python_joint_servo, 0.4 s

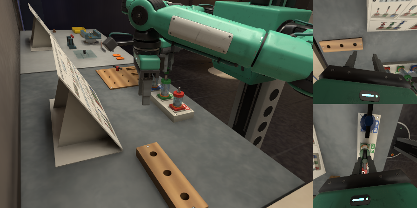R joints 98 30 -89 123 -81 90 -11, 426 -63 158, 0 0 -100, -97 -25 0, 18. L joints 94 35 -83 88 -87 99 -141, 646 179 185, 0 0 -100, -26 -96 0, 49. Torso joints 579. Base. Camera 888 658 453, -45 -76 -48, -88 47 7
right.servo_j([1.713, 0.529, -1.551, 2.154, -1.422, 1.578, -0.201])
right.gripper.move(0.018)
left.servo_j([1.640, 0.606, -1.455, 1.539, -1.522, 1.725, -2.469])
left.gripper.move(0.049)
torso.move(0.579)
base.move(0.000, 0.000, 0.000)

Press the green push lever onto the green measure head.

right.servo_j([1.710, 0.525, -1.557, 2.150, -1.428, 1.573, -0.130])
right.gripper.move(0.000)
